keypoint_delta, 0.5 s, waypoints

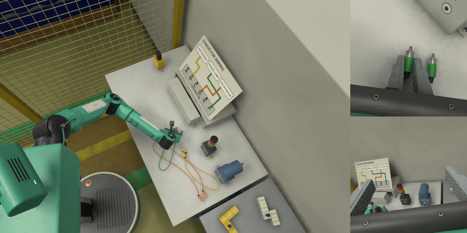R 14 800 -105, 71 15 69, 68 11 -73, 110. L 66 1429 514, 25 77 59, 92 -1 -39, 14. Base. Camera 1460, 4 92 39, 100 -5 0

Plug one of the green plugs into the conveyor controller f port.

R499500500 L478440534524501477555501477 B500500500
